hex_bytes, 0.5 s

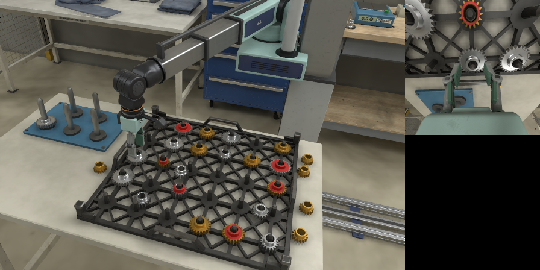R -190 675 823, 0 100 0, -28 0 -96, 48. Base. Camera 736, 2 60 80, 100 -4 0

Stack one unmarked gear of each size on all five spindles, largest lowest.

800802857800800800819800800800
